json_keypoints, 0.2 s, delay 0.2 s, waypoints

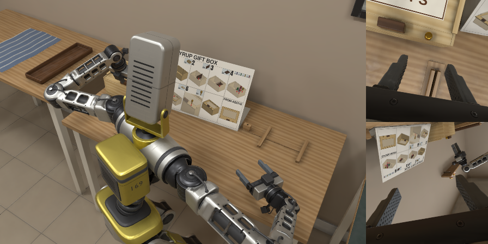R 337 -214 160, 17 99 -4, -99 17 0, 90. L 245 500 185, 33 13 -94, 37 -93 0, 61. Base. Camera -369 -726 1150, 45 59 -67, 79 -61 0
{"right": {"points": [316.8, -332.0, 163.9, 391.2, -223.0, 159.6, 282.7, -204.5, 159.7]}, "left": {"points": [205.5, 484.2, 296.8, 259.8, 461.9, 184.6, 229.7, 537.5, 184.4]}, "base": [0.0, 0.0, 0.000]}

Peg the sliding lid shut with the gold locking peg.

{"right": {"points": [316.4, -332.0, 164.2, 390.8, -223.0, 159.2, 282.3, -204.6, 159.3]}, "left": {"points": [170.8, 468.3, 325.2, 222.7, 439.8, 211.4, 189.3, 523.9, 211.1]}, "base": [0.0, 0.0, 0.001]}
